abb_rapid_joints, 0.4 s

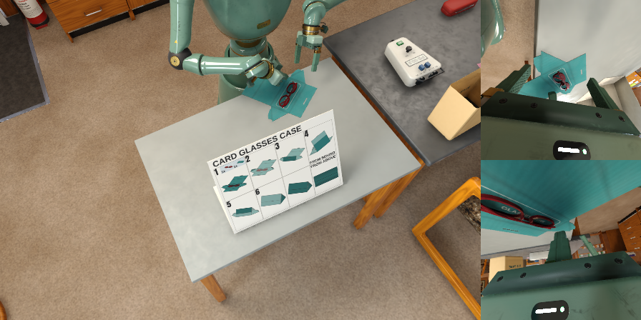R joints 21 26 -45 111 83 -81 -25, 339 -5 52, -6 69 -72, -100 -9 -1, 0. L joints 26 44 -67 134 38 -84 10, 331 94 62, 42 -34 -84, 91 6 42, 110. Torso joints 324. Base. Camera 1178 -553 1201, -45 17 -88, 45 89 -6
T_ROB_R: MoveAbsJ [21.0,26.3,-45.5,110.6,83.3,-81.2,-25.3], vmax, fine, tool0;
T_ROB_R: g_MoveTo 0.0;
T_ROB_L: MoveAbsJ [25.6,44.3,-66.7,133.9,38.3,-83.6,10.3], vmax, fine, tool0;
T_ROB_L: g_MoveTo 110.0;
Set_torso [324.3];
Set_base [0.0,0.0,0.0];

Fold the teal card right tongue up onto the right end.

T_ROB_R: MoveAbsJ [21.7,18.7,-48.3,104.5,77.7,-78.1,-25.1], vmax, fine, tool0;
T_ROB_R: g_MoveTo 2.0;
T_ROB_L: MoveAbsJ [24.9,41.1,-68.0,130.0,35.4,-82.1,9.5], vmax, fine, tool0;
